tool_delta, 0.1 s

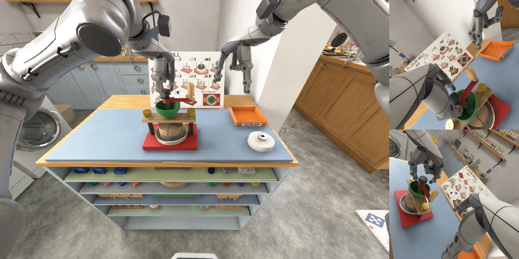R 108 141 396, -1 100 0, -56 0 83, 100, tips 9 -7 134, 25 108 136, 7 111 136, -11 43 71. L -87 164 395, 0 100 0, -28 0 -96, 23, tips 14 -23 134, 16 -78 135, 7 -47 80, -11 -44 71. Camera 383, 0 63 77, 100 0 0

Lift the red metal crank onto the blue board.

R503502501498507503483t502510500i500493500m500490500r500500500 L499501500500500507502t499502500i500499500m500500500r500500499
